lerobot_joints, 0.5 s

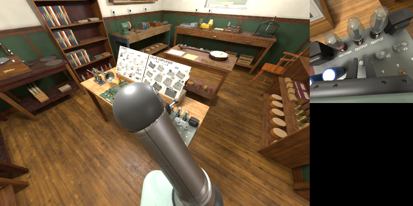R joints -68 33 -54 127 -7 22 79, 474 68 109, 32 -39 -86, -77 -64 0, 17. Torso joints 505. Head 5 46. Camera 13 156 718, 70 6 -72, 8 -100 0
{"j1.pos": -68.4, "j2.pos": 33.3, "j3.pos": -53.6, "j4.pos": 127.4, "j5.pos": -7.4, "j6.pos": 21.5, "j7.pos": 79.4, "grip.pos": 15, "t1.pos": 504.8, "pan.pos": 4.5, "tilt.pos": 45.8}

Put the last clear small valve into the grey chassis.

{"j1.pos": -67.0, "j2.pos": 33.8, "j3.pos": -52.3, "j4.pos": 127.1, "j5.pos": -6.7, "j6.pos": 20.8, "j7.pos": 79.0, "grip.pos": 9, "t1.pos": 504.7, "pan.pos": 4.4, "tilt.pos": 45.8}
